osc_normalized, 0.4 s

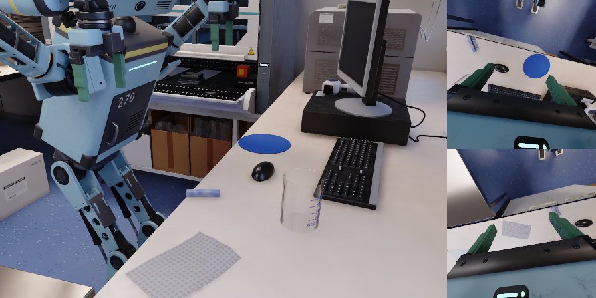R 346 -462 321, 0 0 -100, 0 100 0, 110. L 432 7 361, 0 0 -100, 0 100 0, 110. Camera 848 -1095 514, -32 86 -39, 94 35 1

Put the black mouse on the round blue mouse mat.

[0.000, 0.000, 0.000, 0.000, 0.000, 0.000, -1.00, 0.077, -0.042, -0.112, -0.048, 0.011, 0.138, -0.60]
